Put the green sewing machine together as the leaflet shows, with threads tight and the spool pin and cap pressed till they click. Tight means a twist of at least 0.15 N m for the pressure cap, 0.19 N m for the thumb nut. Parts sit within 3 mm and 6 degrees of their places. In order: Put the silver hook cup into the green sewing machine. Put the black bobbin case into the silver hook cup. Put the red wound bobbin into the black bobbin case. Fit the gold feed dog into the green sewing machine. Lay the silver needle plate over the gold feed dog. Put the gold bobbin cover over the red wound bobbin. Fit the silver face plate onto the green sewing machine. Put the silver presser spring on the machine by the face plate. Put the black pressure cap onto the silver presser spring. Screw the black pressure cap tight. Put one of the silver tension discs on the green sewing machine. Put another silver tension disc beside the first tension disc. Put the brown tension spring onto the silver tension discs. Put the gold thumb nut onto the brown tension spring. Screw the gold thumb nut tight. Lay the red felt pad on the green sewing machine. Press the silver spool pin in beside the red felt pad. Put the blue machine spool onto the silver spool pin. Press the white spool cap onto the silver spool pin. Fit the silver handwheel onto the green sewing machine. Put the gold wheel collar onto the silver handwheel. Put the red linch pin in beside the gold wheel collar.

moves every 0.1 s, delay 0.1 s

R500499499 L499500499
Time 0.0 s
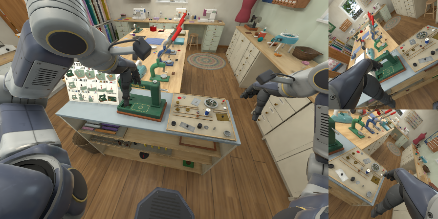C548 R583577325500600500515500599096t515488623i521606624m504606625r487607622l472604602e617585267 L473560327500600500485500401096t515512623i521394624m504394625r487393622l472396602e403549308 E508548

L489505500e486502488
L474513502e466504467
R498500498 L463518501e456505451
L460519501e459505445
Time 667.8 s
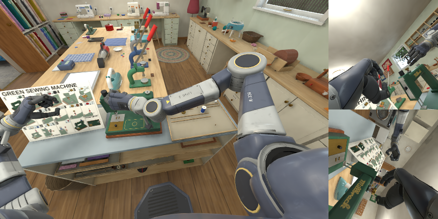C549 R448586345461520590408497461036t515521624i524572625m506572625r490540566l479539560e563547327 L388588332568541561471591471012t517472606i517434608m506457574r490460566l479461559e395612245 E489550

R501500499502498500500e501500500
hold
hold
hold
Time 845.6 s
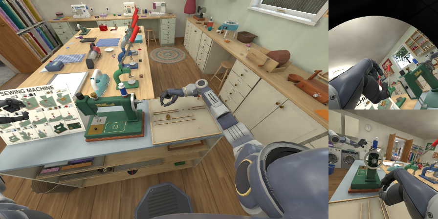C549 R500621364439572466421453540002t515539622i523557624m506555624r490542558l479541553e580608302 L358588326568541561471591471012t517472606i517434608m506457574r490460566l479461559e380584256 E489550

R497494497490508510500t500498502i501499501m500498501
R497494497490509510500t500503500i501496500m500495500
R497494496491509510500t500505500i500495500
R496494495491508511500i500495500
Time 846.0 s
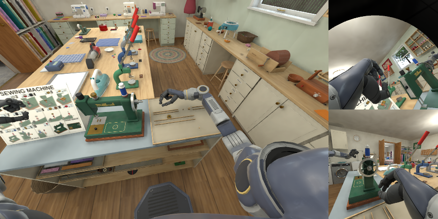C549 R498618362425556465435449557000t515538624i524554625m506552625r491540566l479539559e579615296 L358588326568541561471591471012t517472606i517434608m506457574r490460566l479461559e380584256 E489550

R496494495491508511500t500504500
R496493496491508510500t500504500
R497493496491509510500t500504499i499498499m500497499
R496493495490509510500t501508497i499495498m499495498r500500497l500500498
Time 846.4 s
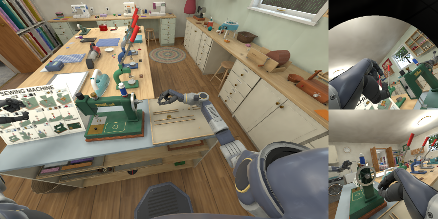C549 R495615361415541468449449569000t515541625i524551626m507551625r491540566l479539559e576620290 L358588326568541561471591471012t517472606i517434608m506457574r490460566l479461559e380584256 E489550

R495494494490508510500t501511496i498493498m499494497
R495494495491508510500l500500497e493511482
R496494496491509510500r499500497
R495494495491508510500l500500498
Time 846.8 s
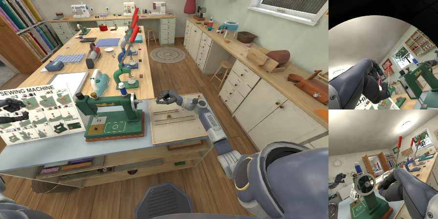C549 R492611360405521476469454583000t515542624i523550625m506549625r490540563l479539556e572627278 L358588326568541561471591471012t517472606i517434608m506457574r490460566l479461559e380584256 E489550

R495493495491508510500r500500497l500500498
R495493495490509510500r500500497l500501498
R493494494491508510500l501501498
R486496495494505507500r500501497l500501498
